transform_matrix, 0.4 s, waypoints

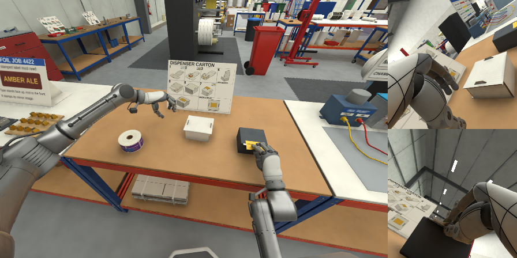R 499 -311 940, 95 -4 -31, 31 -1 95, 0, tips 17 43 134, 25 56 136, 7 55 135, -11 44 70. L 735 60 988, 14 -40 -91, -31 85 -42, 51, tips 11 -5 133, 25 -72 135, 6 -72 136, -10 -56 129. Base. Camera 136 -7 1427, 72 -7 -69, -9 -100 0
right matrix: 0.039 0.312 0.949 0.499 0.999 -0.009 -0.038 -0.311 -0.003 0.950 -0.312 0.940; gripper: 0.000; thumb: 0.017 0.043 0.134; index: 0.025 0.056 0.136; middle: 0.007 0.055 0.135; ring: -0.011 0.044 0.070
left matrix: -0.941 -0.306 0.145 0.735 -0.338 0.853 -0.397 0.060 -0.002 -0.423 -0.906 0.988; gripper: 0.051; thumb: 0.011 -0.005 0.133; index: 0.025 -0.072 0.135; middle: 0.006 -0.072 0.136; ring: -0.010 -0.056 0.129
base: 0.000 0.000 0.000

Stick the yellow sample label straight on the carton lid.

right matrix: 0.042 0.327 0.944 0.500 0.999 -0.012 -0.040 -0.311 -0.002 0.945 -0.327 0.939; thumb: 0.020 0.073 0.121; index: 0.022 0.042 0.130; middle: 0.005 0.040 0.128; ring: -0.011 0.043 0.066
left matrix: -0.941 -0.305 0.145 0.735 -0.338 0.853 -0.397 0.060 -0.002 -0.423 -0.906 0.988; thumb: 0.013 -0.004 0.134; index: 0.024 -0.072 0.135
